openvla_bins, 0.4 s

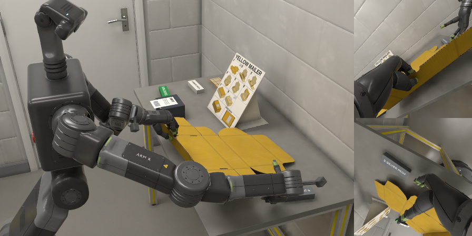R 327 205 1384, -6 -39 92, 4 92 39, 96, tips 15 -12 123, 21 106 124, 4 106 125, -13 107 121, -28 104 102. L -17 68 1493, 41 72 56, -87 50 1, 0, tips 16 -39 124, 21 -51 126, 5 -50 125, -12 -48 122, -28 -49 109. Base. Camera 1802, -3 -86 -51

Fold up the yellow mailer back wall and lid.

129 124 151 128 125 126 255 128 128 128 128 128 128 128 128 128 128 128 128 128 128 128 128 128 128 128 128 128 0 128 128 128 128 128 128 128 128 128 128 128 128 128 128 128 128 128 128
